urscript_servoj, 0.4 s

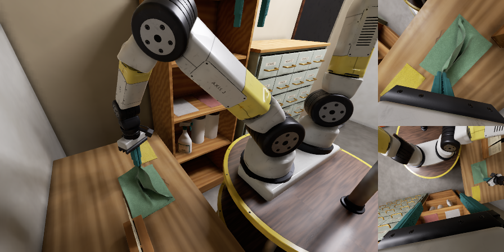R joints -39 1 6 79 -7 106 43, 355 30 1359, 0 0 -100, 0 100 0, 110. L joints 69 35 31 112 -41 38 20, 424 496 841, 0 0 -100, -49 87 0, 2. Camera -147 581 1363, 73 -44 -53, -51 -86 1
servoj([-0.6734, 0.0108, 0.1013, 1.3872, -0.1218, 1.8512, 0.7470]) # right
rq_move(0) # right
servoj([1.1962, 0.6091, 0.5474, 1.9472, -0.7191, 0.6686, 0.3440]) # left
rq_move(250) # left

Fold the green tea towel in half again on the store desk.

servoj([1.0747, 0.7162, 0.5071, 1.9636, -0.8771, 0.5975, 0.3220]) # left
rq_move(248) # left
